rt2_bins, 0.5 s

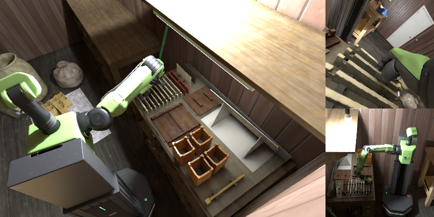R 399 -416 60, 14 13 -98, -19 98 11, 5, tips 15 37 124, 24 57 126, 7 57 125, -10 38 59. Base. Camera -474 -314 1054, 58 -15 -80, -35 -93 -8

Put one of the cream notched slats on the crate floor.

0 129 129 165 147 137 128 255 128 128 128 128 128 128 128 128 128 128 128 128 128 128 128
